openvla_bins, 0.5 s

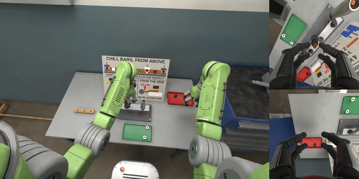R 324 73 701, 0 57 82, -100 -6 4, 40, tips 18 -28 147, 18 28 147, -18 28 146, -18 -28 146. L -38 62 762, 0 58 82, -51 -70 49, 23, tips 19 20 147, 18 -20 147, -18 -20 146, -18 20 146. Base. Head 5 55. Camera 1641, 0 -57 -82

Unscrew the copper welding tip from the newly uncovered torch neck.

128 128 128 128 128 128 81 128 128 128 128 128 128 128 128 128 128 128 128 130 132 125 129 170 189 48 128 128 128 128 128 128 128 128 128 128 128 128 128 128 128 128 128
